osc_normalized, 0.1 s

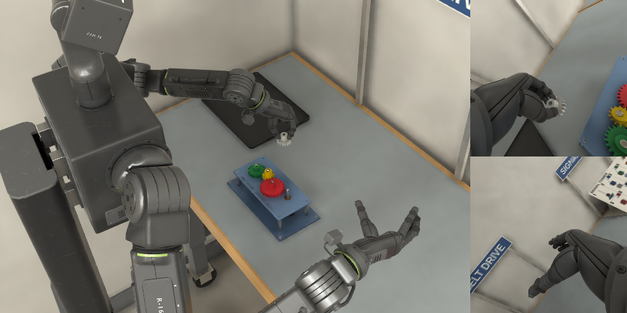R 442 -366 385, 63 78 1, 77 -63 -7, 81, tips 13 -10 103, 18 89 104, 3 89 105, -11 90 102, -24 88 86. L 519 141 133, 5 -1 -100, -94 35 -5, 12, tips 12 -27 104, 20 -52 105, 5 -51 105, -8 -35 47, -18 -35 43. Base. Camera -86 -937 1275, 28 66 -70, 88 -46 -8

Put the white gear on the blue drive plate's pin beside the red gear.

[0.000, 0.000, 0.000, 0.000, 0.000, 0.000, -1.00, 0.000, 0.000, 0.000, 0.000, 0.000, 0.000, 0.000, 0.000, 0.000, 0.000, 0.000, 0.000, 0.000, 0.000, 0.000, -0.062, -0.126, 0.000, -0.001, -0.003, -0.087, 1.00, 0.000, 0.000, 0.000, 0.000, 0.000, 0.000, 0.000, 0.000, 0.000, 0.000, 0.000, 0.000, 0.000, 0.000, 0.000, 0.000, 0.000, 0.000]
